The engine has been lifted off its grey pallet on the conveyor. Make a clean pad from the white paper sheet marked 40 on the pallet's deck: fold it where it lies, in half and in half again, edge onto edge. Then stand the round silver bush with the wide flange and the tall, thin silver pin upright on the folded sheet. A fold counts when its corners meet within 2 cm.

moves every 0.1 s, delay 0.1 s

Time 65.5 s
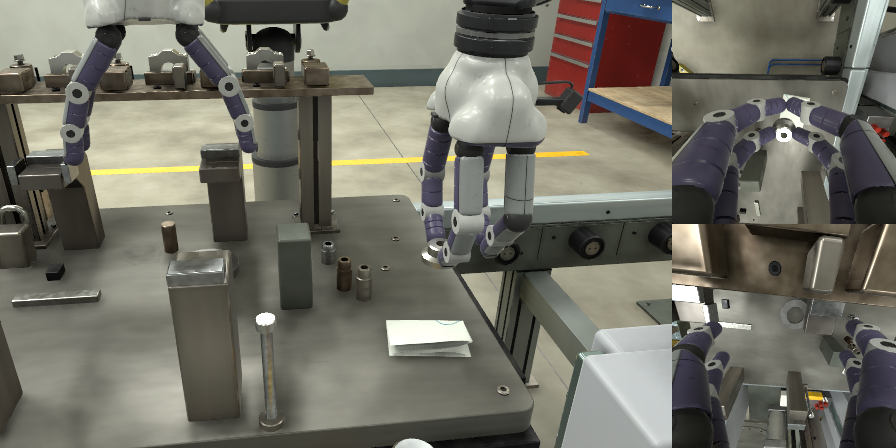C526 R440561438500600500597500524202t529383735i529616735m471616735r471384735e332494483 L543586403499600503512503401000t530515729i529491727m471474733r471527733e585496511

L501530489
L501527491
L500521493
L500512496
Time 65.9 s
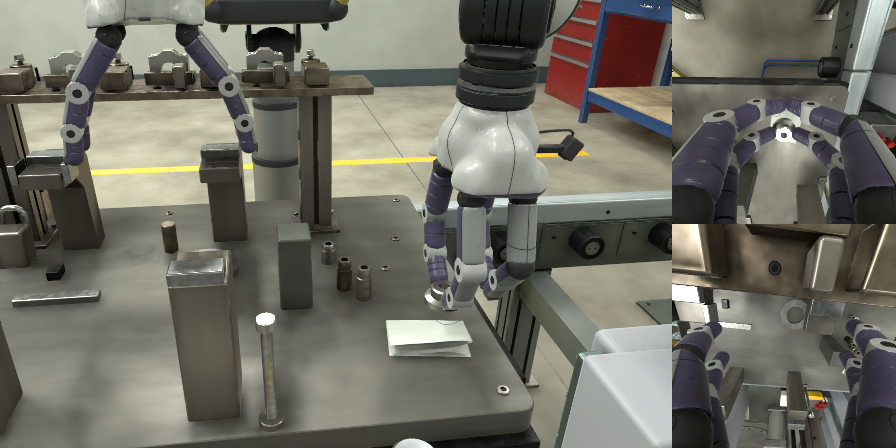C526 R440561438500600500597500524202t529383735i529616735m471616735r471384735e332494483 L543598399499600502512502401000t530515729i529491727m471474733r471527733e578502510

L499504498
hold
hold
hold
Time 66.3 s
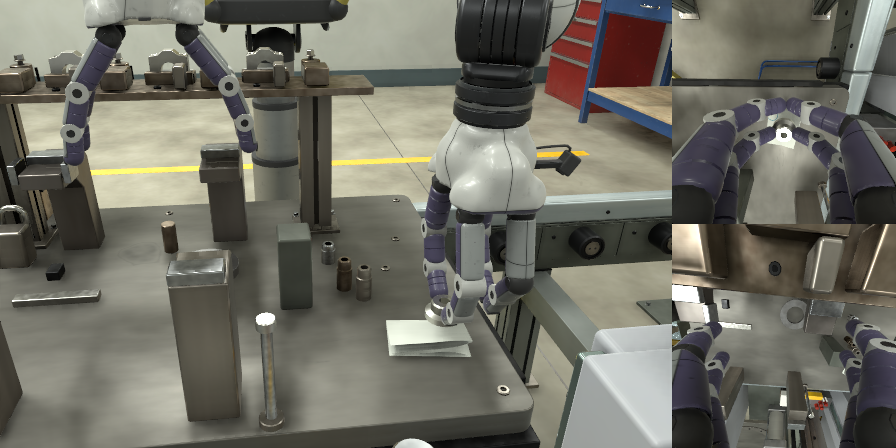C526 R440561438500600500597500524202t529383735i529616735m471616735r471384735e332494483 L544601398500600501512501401000t530515729i529491727m471474733r471527733e577504510

hold
hold
hold
hold
L500499500
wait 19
L500504499
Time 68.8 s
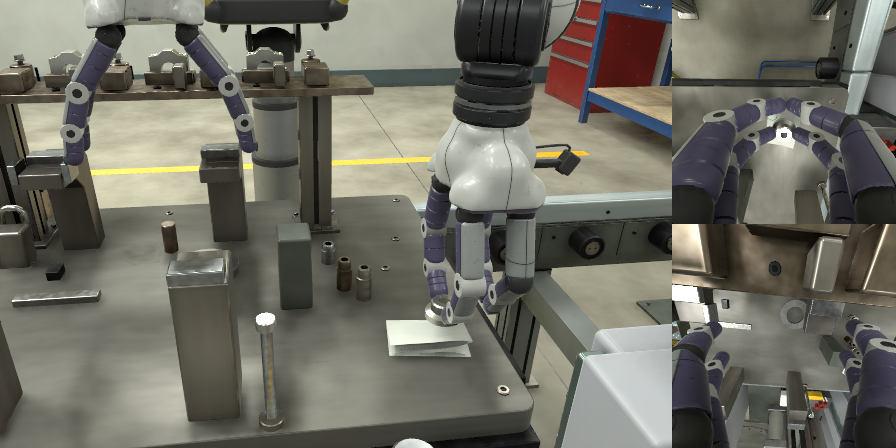C526 R440561438500600500597500524202t529383735i529616735m471616735r471384735e332494483 L544601398500600500512500401000t530515729i529491727m471474733r471527733e578504510

L500510499
L500513499
L500512499
L500509499
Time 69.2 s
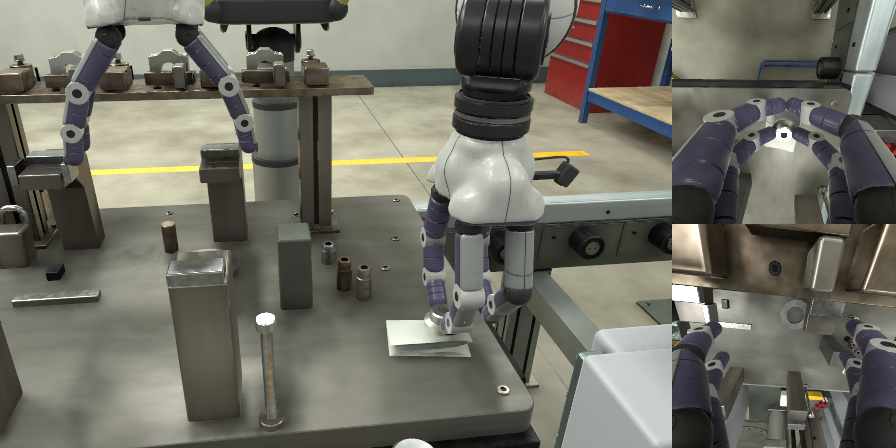C526 R440561438500600500597500524202t529383735i529616735m471616735r471384735e332494483 L544605397500600500512500401000t530515729i529491727m471474733r471527733e576506510

L501508499
L501507498
L501507498
L499507499
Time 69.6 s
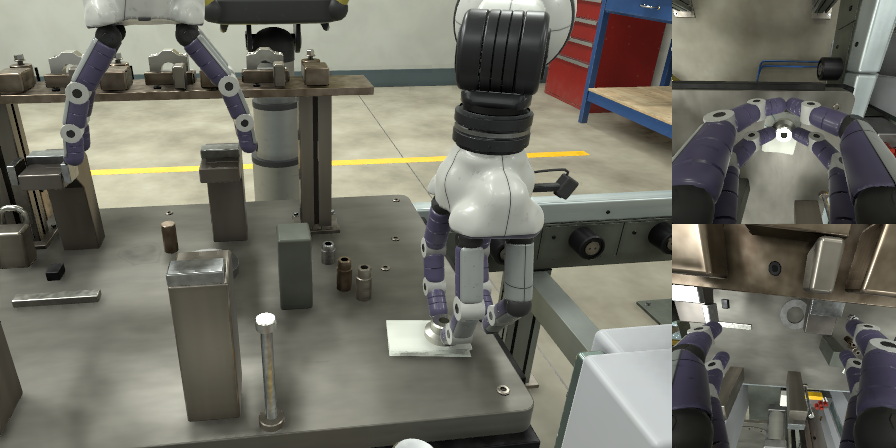C526 R440561438500600500597500524202t529383735i529616735m471616735r471384735e332494483 L544609397500600500512501401000t530515729i529491727m471474733r471527733e574508509

L500507499
L500504499
Lr500480493
hold
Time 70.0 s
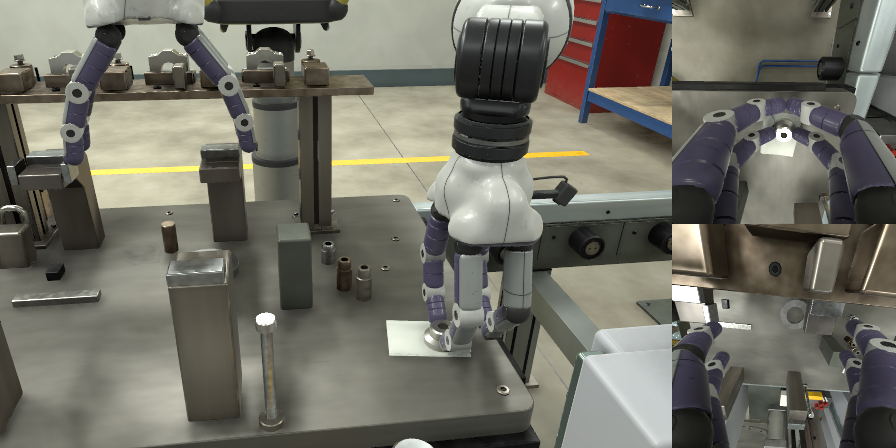C526 R440561438500600500597500524202t529383735i529616735m471616735r471384735e332494483 L544611396500600500512500401000t530515729i529491727m471474733r471527733e572509509

hold
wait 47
L500501500
Lt500503501i500496502m500515495r500485495
Lt500512504i500484505m500502499r500497499
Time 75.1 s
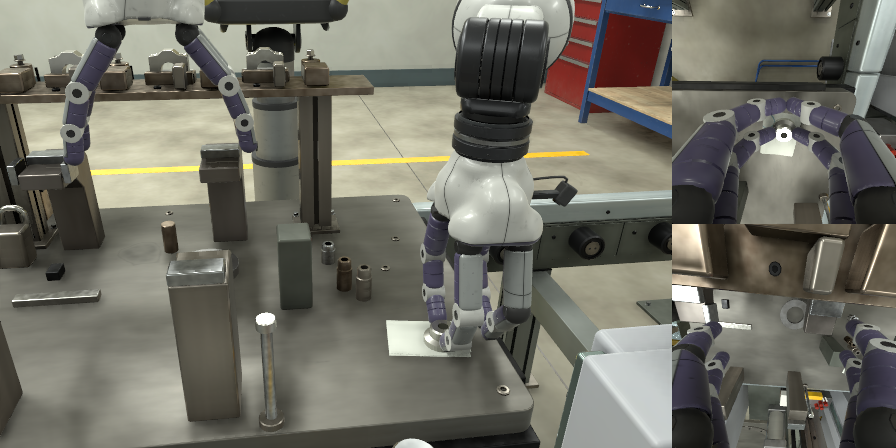C526 R440561438500600500597500524202t529383735i529616735m471616735r471384735e332494483 L544611396500600500512500401000t530515729i529491727m471474733r471527733e573509509

Lt500518505i500476507m500493501r500506501
Lt500515504i500479506m500491502r500508502
Li500488503m500491502r500508502
Lm500496501r500504501
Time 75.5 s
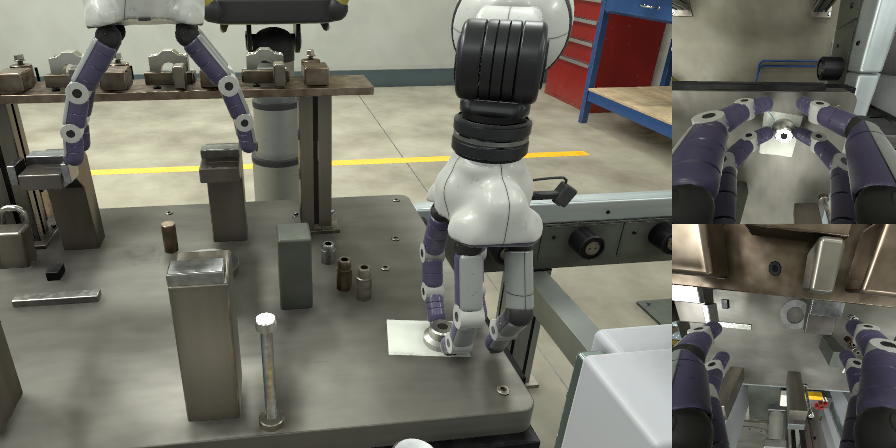C526 R440561438500600500597500524202t529383735i529616735m471616735r471384735e332494483 L544611396500600500512500401040t530533734i529467734m471467735r471533734e572509509

Lt500501500m500498500r500501500
L500499500
L500493500
L500484500
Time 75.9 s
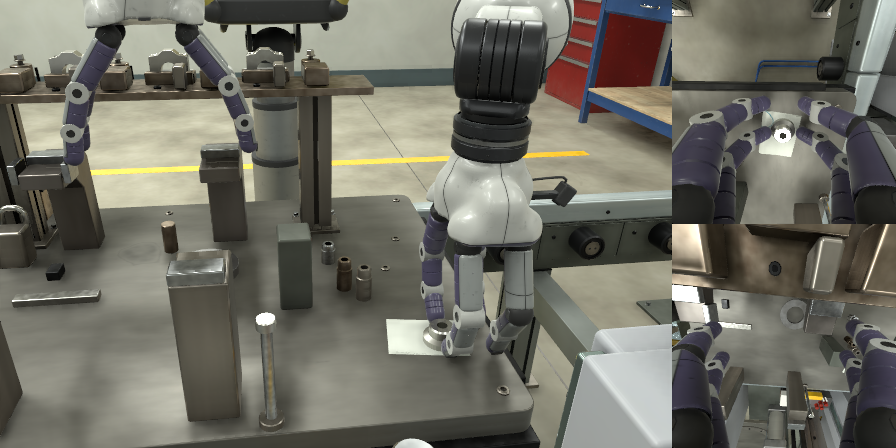C526 R440561438500600500597500524202t529383735i529616735m471616735r471384735e332494483 L544611396500600500512500401044t530535735i529465735m471465735r471535735e572509509

L499476499m500501500
L496472497500499501500
L490475494499496506500
L484479490496493512500
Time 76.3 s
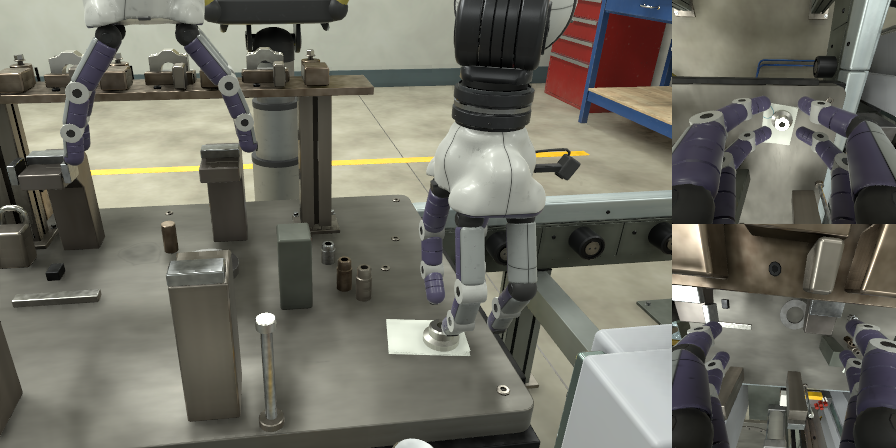C526 R440561438500600500597500524202t529383735i529616735m471616735r471384735e332494483 L542601395499600499513499401044t530535735i529465735m471465735r471535735e575505509

L480483487495491516500
L476484485494491517500
L474486484494491518500
L475486484493490518500
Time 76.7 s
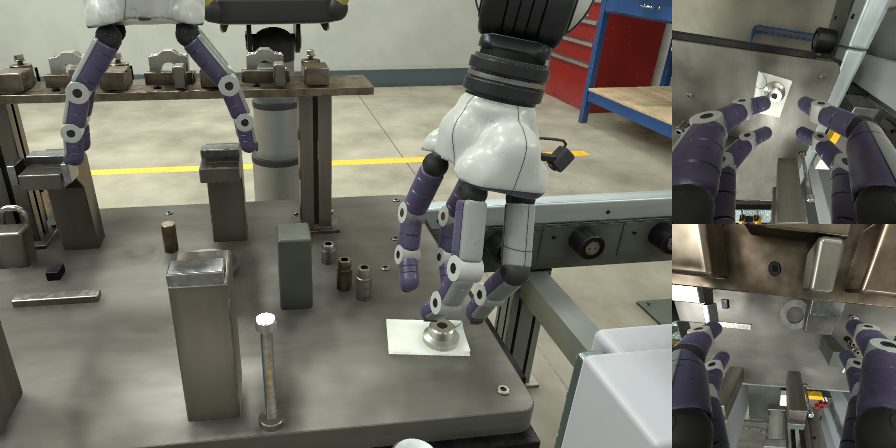C526 R440561438500600500597500524202t529383735i529616735m471616735r471384735e332494483 L533593390479597491526497403044t530535735i529465735m471466735r471535735e581504511

L475487484493490518500
L474486484493490518500
L473486484493490519500
L475487485493490519500
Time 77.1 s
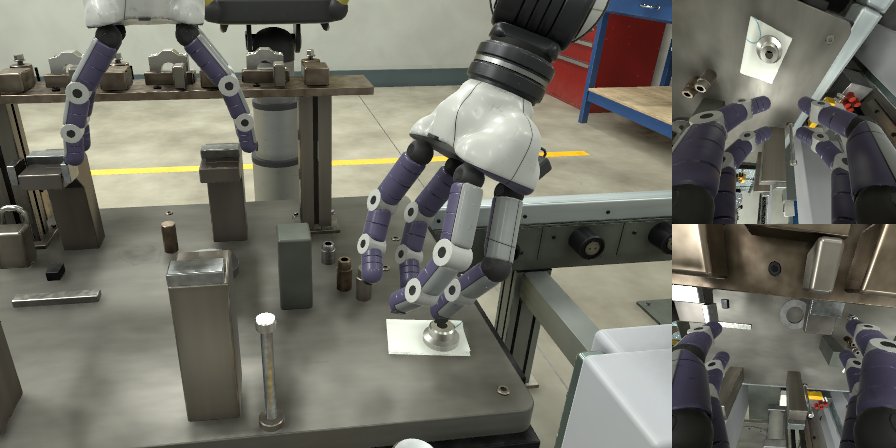C526 R440561438500600500597500524202t529383735i529616735m471616735r471384735e332494483 L521587382459589479540496409044t530535735i529465735m471466735r471535735e588508513

L475491485493491518500
L474494484493491517500
L473501484494494512500
L472509484497497507500
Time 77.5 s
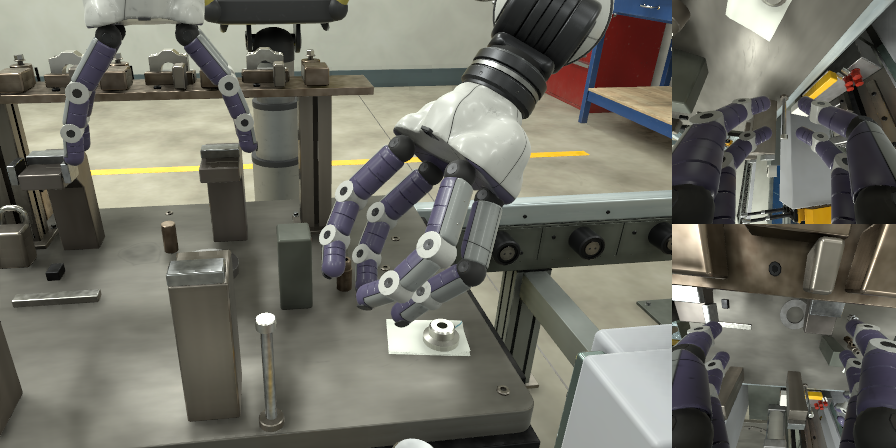C526 R440561438500600500597500524202t529383735i529616735m471616735r471384735e332494483 L509583375444576466552500415044t530535735i529465735m471466735r471535735e592516516

L474512485
L479514487
L487510491
hold
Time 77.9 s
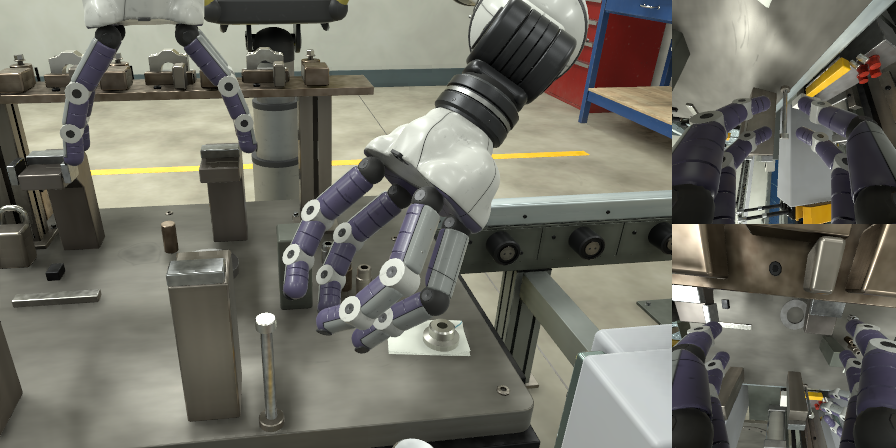C526 R440561438500600500597500524202t529383735i529616735m471616735r471384735e332494483 L500587370441573465552501415044t530535735i529465735m471466735r471535735e581519513

hold
L501500500499499499500
hold
hold
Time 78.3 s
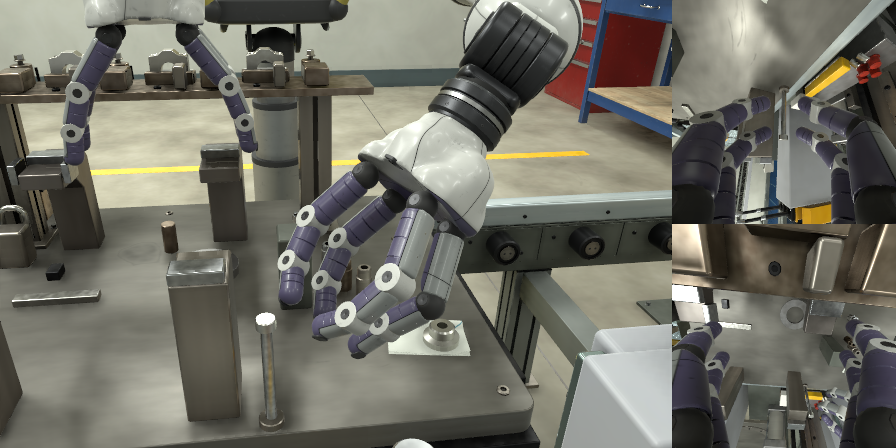C526 R440561438500600500597500524202t529383735i529616735m471616735r471384735e332494483 L499588369442573464553500415044t530535735i529465735m471466735r471535735e580519513

L495503497t500498500i500503500m500503500r500497500
L491505494i500504499m500503499r500496499
L487507492t500493498i500511497m500511497r500489497
L488506492t500498499i500504499m500504499r500496499
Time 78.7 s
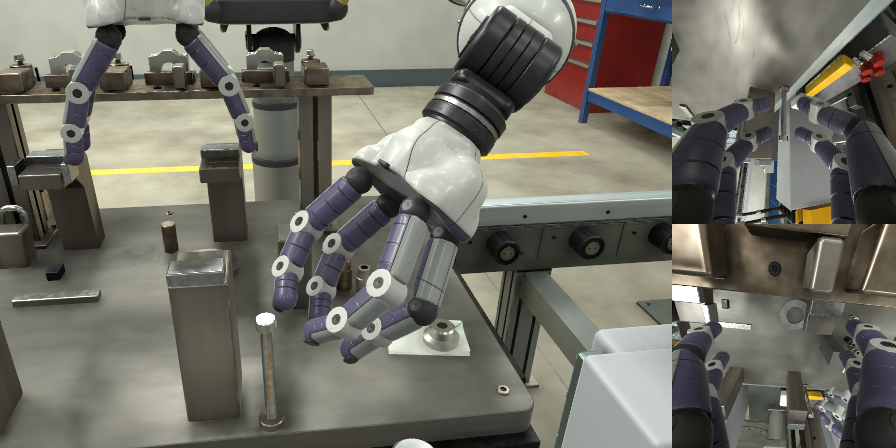C526 R440561438500600500597500524202t529383735i529616735m471616735r471384735e332494483 L497589368442573464553500415039t530533734i529468734m471468734r471532734e577519512

L488506492t500492498i500510497m500511497r500489497
L488506492t500500501i500501500m500500501r500499500
L488506492t500494499i500509498m500509498r500491498
L489505492t500503502i500494503m500493503r500507503
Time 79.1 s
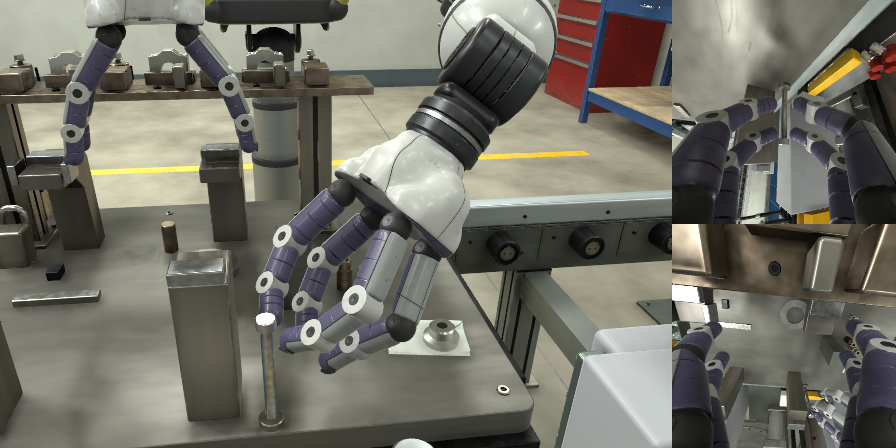C526 R440561438500600500597500524202t529383735i529616735m471616735r471384735e332494483 L492591365442573465553501415026t530527733i529476732m471476733r471523732e566518510

L493503494t500503501m500493502
L497501497
hold
Li500499500
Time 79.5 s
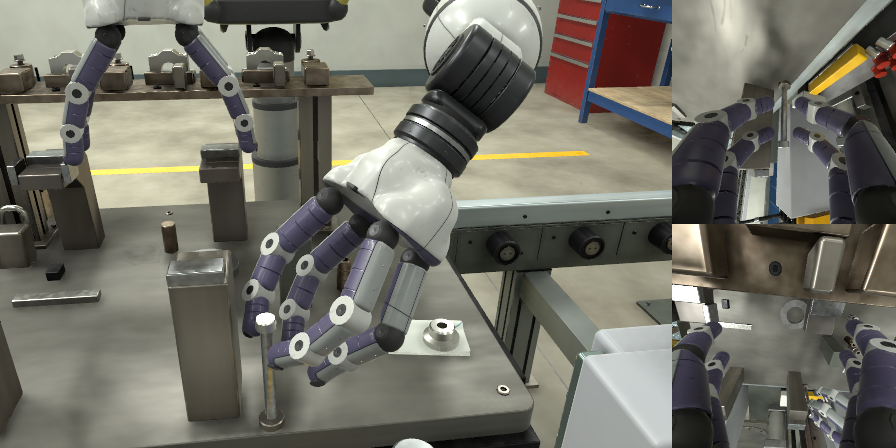C526 R440561438500600500597500524202t529383735i529616735m471616735r471384735e332494483 L489593363442573464553500415033t530530734i529471735m471471734r471529735e558517509

Lt500495500i500505500m500505500r500494500
hold
Lt500495500i500505500m500505500r500494500
Lt500496500i500506500m500505500r500494500
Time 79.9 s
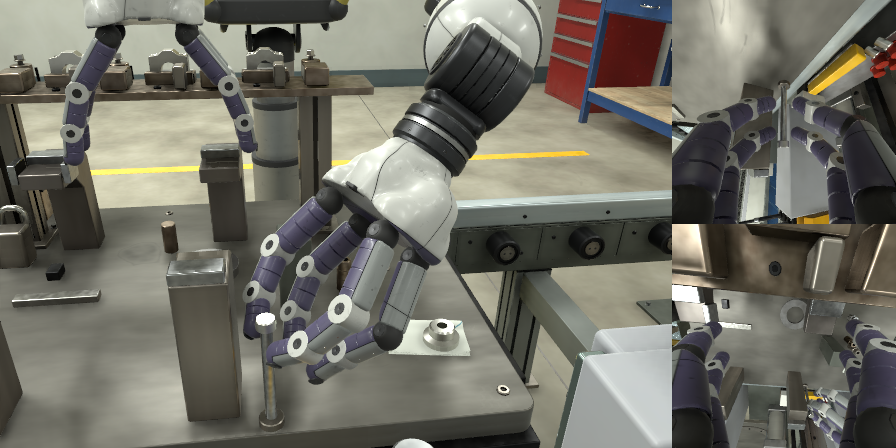C526 R440561438500600500597500524202t529383735i529616735m471616735r471384735e332494483 L489592363442573464553500415024t530525734i529475735m471474735r471525735e558517509

Lt500496500i500505500m500505500r500494500
Lt500496500i500506500m500505500r500494500
Lt500496500i500506500m500505500r500494500
Lt500496500i500506500m500505500r500494500
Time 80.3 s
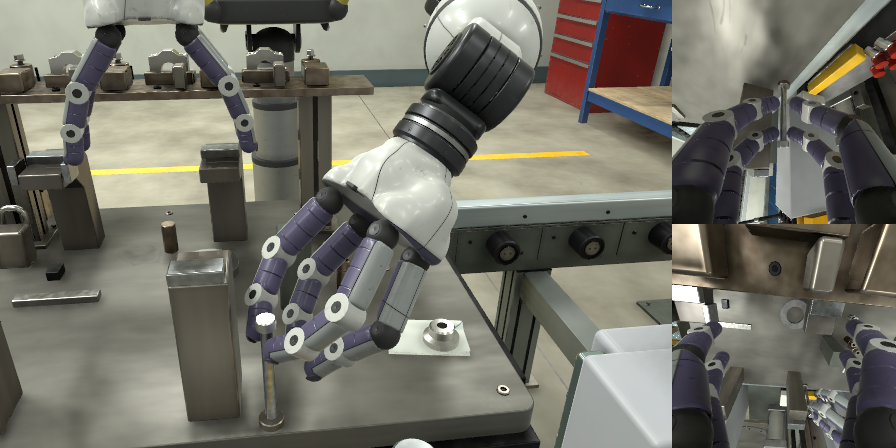C526 R440561438500600500597500524202t529383735i529616735m471616735r471384735e332494483 L489592363442573464553500415013t530520734i529481735m471480735r471518735e558517509

Lt500496500i500506500m500501500r500498499
Lt500496500i500506499r500499499
Lt500496500i500505500
Lt500496500
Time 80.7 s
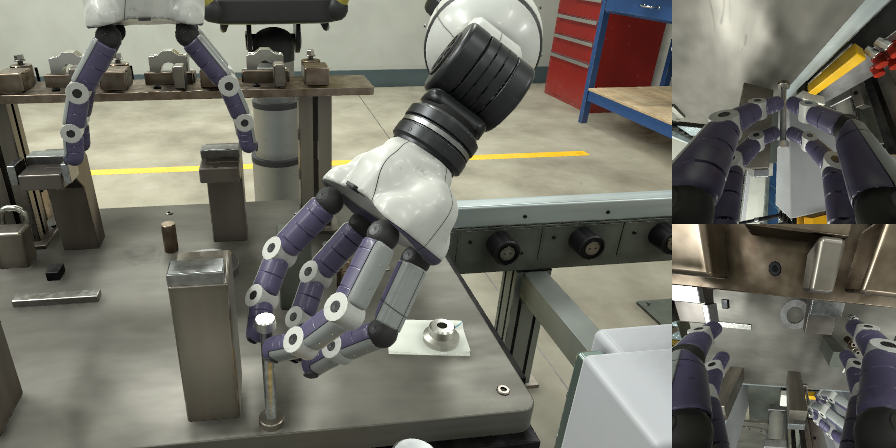C526 R440561438500600500597500524202t529383735i529616735m471616735r471384735e332494483 L490593363442573464553500415000t530515734i529489734m471481735r471517735e558517509

Lt500496500i500502500
Lt500499500i500502499m500503499r500497499
Lt500498499i500505498m500506498r500494498
hold
Li500505498m500505498
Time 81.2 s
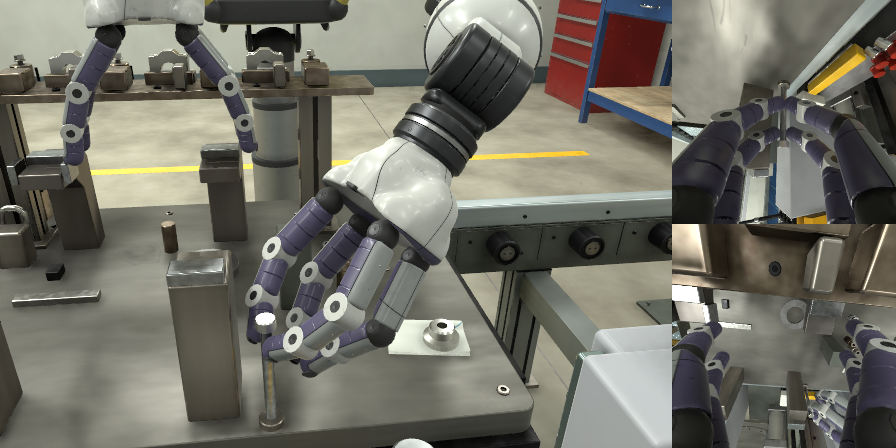C526 R440561438500600500597500524202t529383735i529616735m471616735r471384735e332494483 L489593363442573464553500415000t530513735i529490735m471482735r471516735e558517509

Lr500495498
hold
hold
L500496500
L500491500
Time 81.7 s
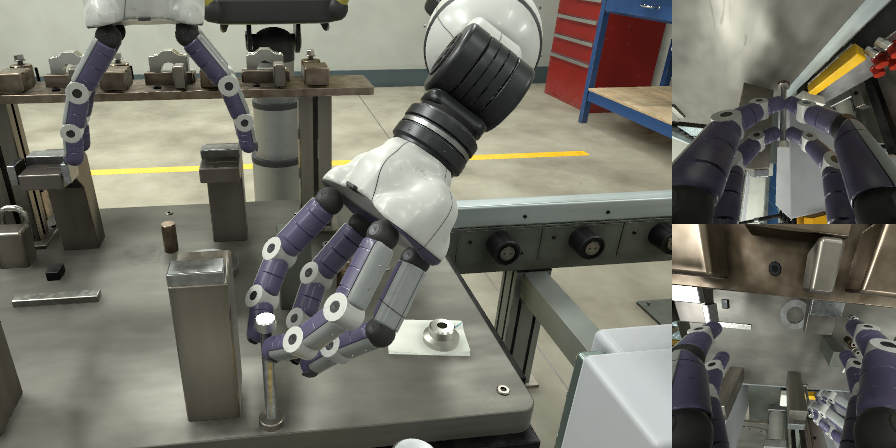C526 R440561438500600500597500524202t529383735i529616735m471616735r471384735e332494483 L489593363442573464553500415000t530513735i529490735m471482735r471516735e558517509

L501487500
L502486500
L503486501
L503486501i500504498
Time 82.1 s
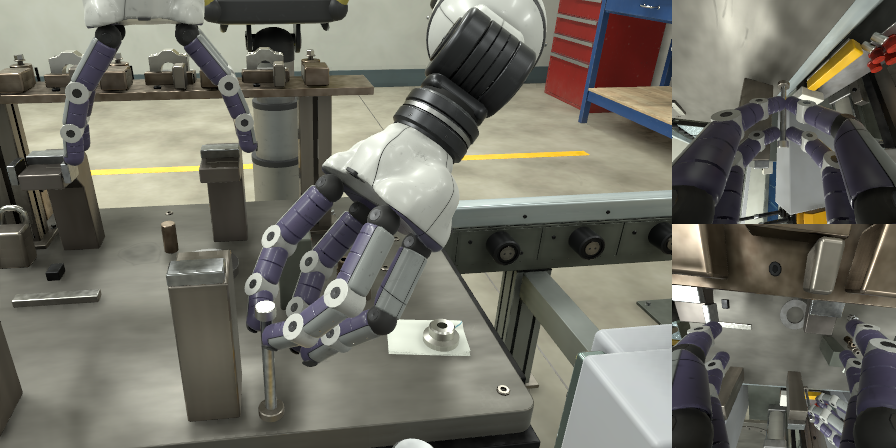C526 R440561438500600500597500524202t529383735i529616735m471616735r471384735e332494483 L490588363443573463554500416000t530513735i529490735m471482735r471516735e561515509

L505486501
L505487501t500499498
L505490501
Lt500499499
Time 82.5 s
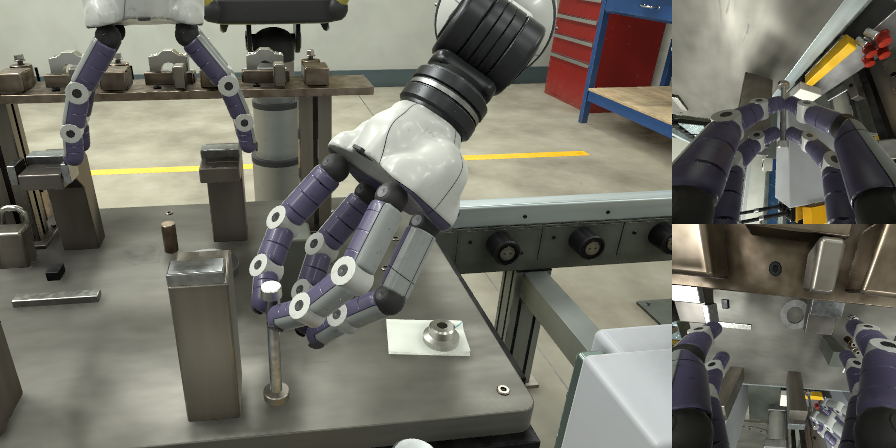C526 R439561438500600500597500524202t529383735i529616735m471616735r471384735e332494483 L492583363443574463554500416000t530513734i529491734m471482735r471516735e566513509

Li500503499
L499500500
hold
hold
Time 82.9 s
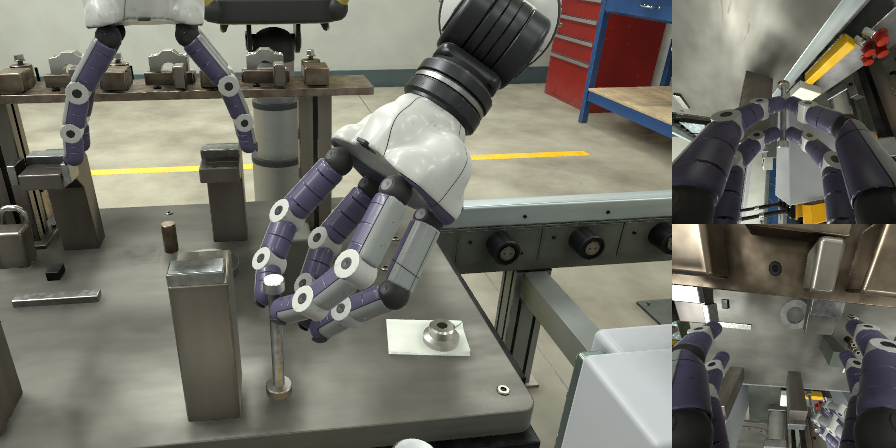C526 R440561438500600500597500524202t529383735i529616735m471616735r471384735e332494483 L492581363443573464553500415000t530514734i529491734m471482735r471516735e566513509

Lt500498499
hold
L503500503
L510500509
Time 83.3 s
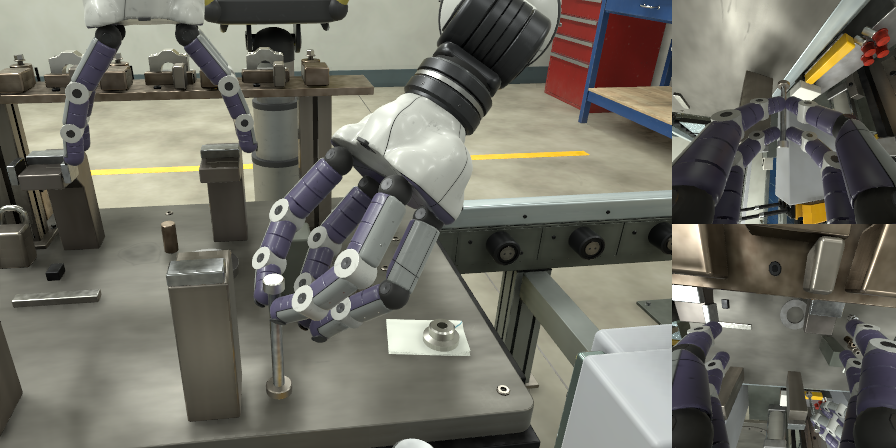C526 R440561438500600500597500524202t529383735i529616735m471616735r471384735e332494483 L492581363443573464553500415000t530514734i529491734m471482735r471516735e566513509

L519500517
L527500524
L532500530
L534501533
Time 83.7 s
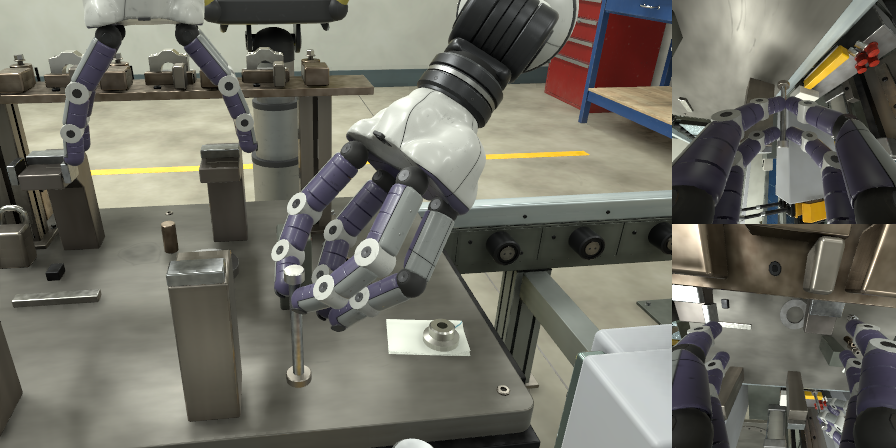C526 R440561438500600500597500524202t529383735i529616735m471616735r471384735e332494483 L498581369444574463554499416000t530514734i529491734m471482735r471516735e582516513

L534500533
L535500534
L535501533
L534502532
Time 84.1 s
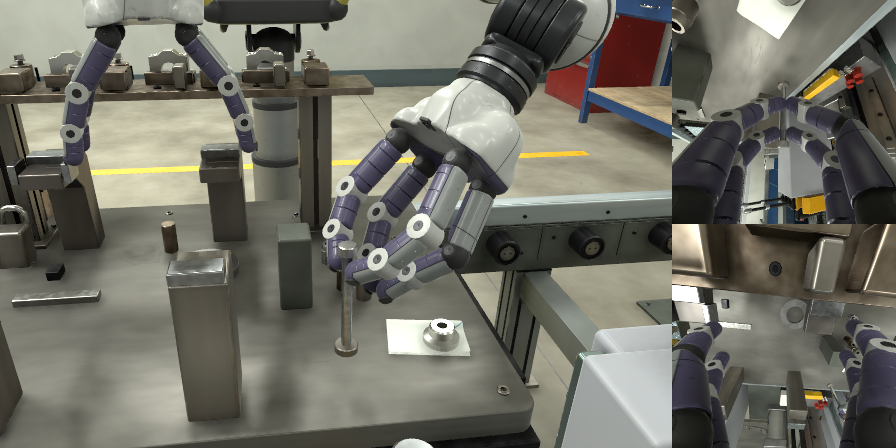C526 R440561438500600500597500524202t529383735i529616735m471616735r471384735e332494483 L512581383444573462555498416000t530514734i529491734m471482735r471516735e606519523

L529502528
L524504523
L518507517e517502513
L514511513
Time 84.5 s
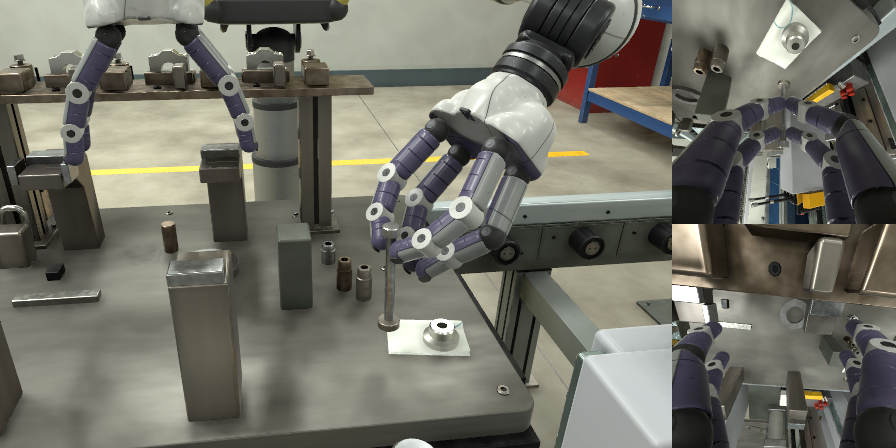C526 R440561438500600500597500524202t529383735i529616735m471616735r471384735e332494483 L524582394443573462554498416000t530514734i529491734m471482735r471516735e622521533

L511511510
L509512509
L508510506
hold
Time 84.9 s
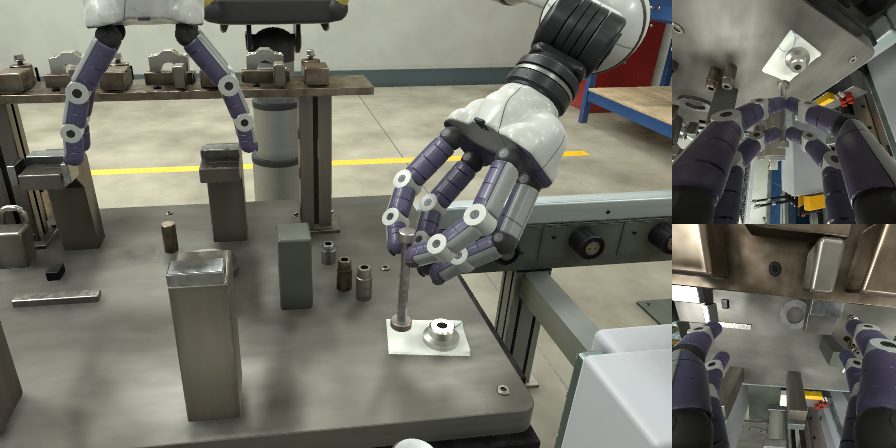C526 R440561438500600500597500524202t529383735i529616735m471616735r471384735e332494483 L529587399443573463554500416000t530514734i529491734m471482735r471516735e626522537

L501501501
hold
hold
hold
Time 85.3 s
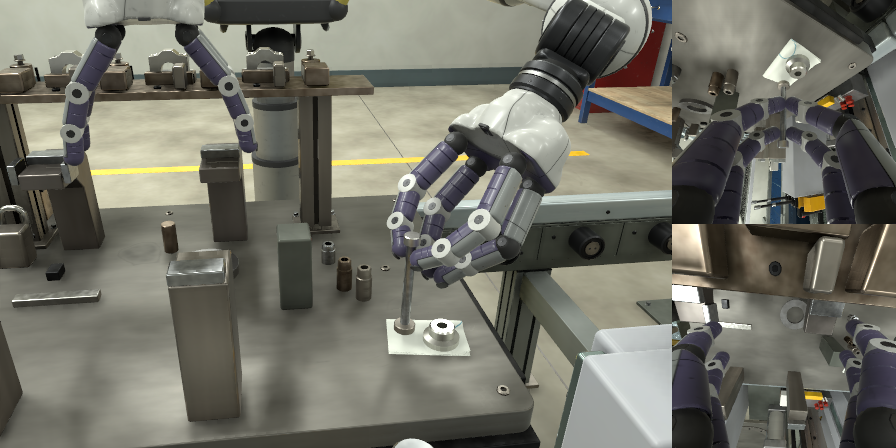C526 R440561438500600500597500524202t529383735i529616735m471616735r471384735e332494483 L530588400442573464553500415000t530514734i529491734m471482735r471516735e627523538

hold
hold
L500504500
L500508500
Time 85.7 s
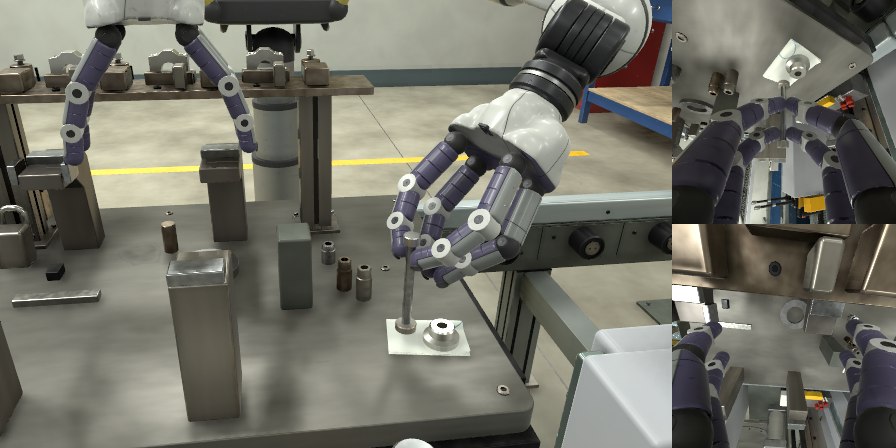C526 R440561438500600500597500524202t529383735i529616735m471616735r471384735e332494483 L530588400443573464553500415000t530514734i529491734m471482735r471516735e627523538

L500510500
L500508500
L500506500
L500505500
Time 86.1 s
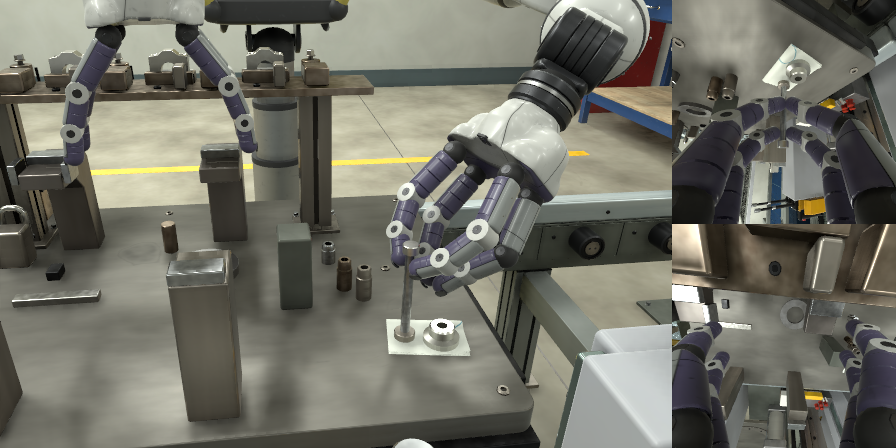C526 R440561438500600500597500524202t529383735i529616735m471616735r471384735e332494483 L530591400442573464553500415000t530514734i529491734m471482735r471516735e626525538

hold
hold
hold
hold
hold
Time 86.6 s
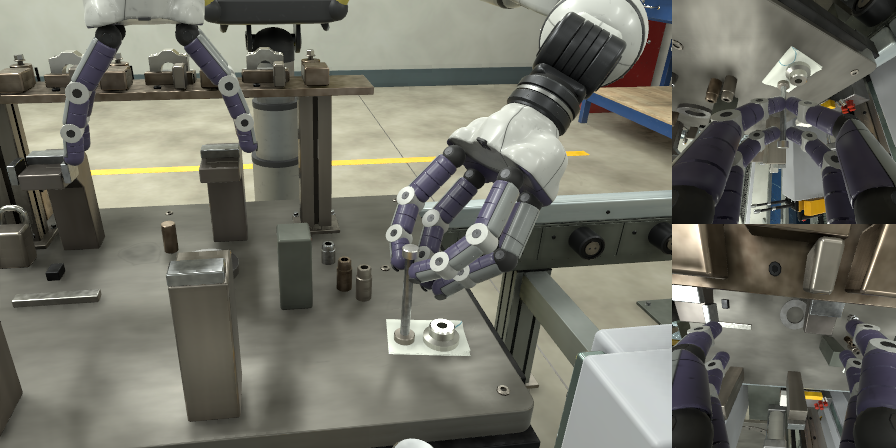C526 R440561438500600500597500524202t529383735i529616735m471616735r471384735e332494483 L530593400442573464553500415000t530514734i529491734m471482735r471516735e626525538

L500502500
hold
hold
L500499500
hold
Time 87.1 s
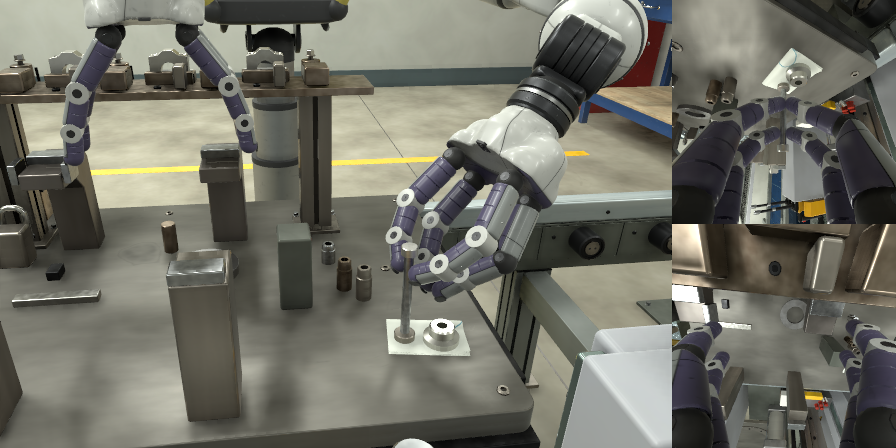C526 R440561438500600500597500524202t529383735i529616735m471616735r471384735e332494483 L530593400442573464553500415000t530514734i529491734m471482735r471516735e626525538

hold
hold
hold
Lt500499500i500501499m500503499r500497499
